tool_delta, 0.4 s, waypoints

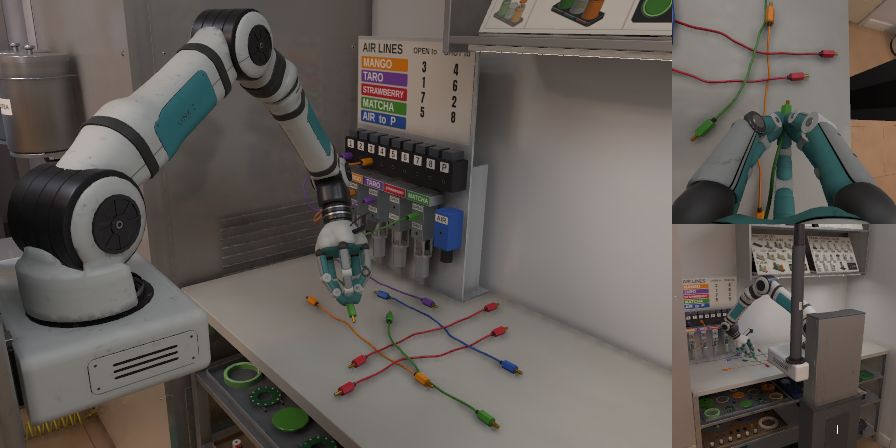R 23 507 1065, 14 82 -56, -95 27 16, 6, tips 0 -12 148, 10 -3 147, 5 8 147, -6 9 147, -9 -3 146. Base. Camera 594, 0 32 95, 100 0 0

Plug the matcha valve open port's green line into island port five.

R493496464525491478494t500504498i494502497m498496498r504493496l508503495 B500500500
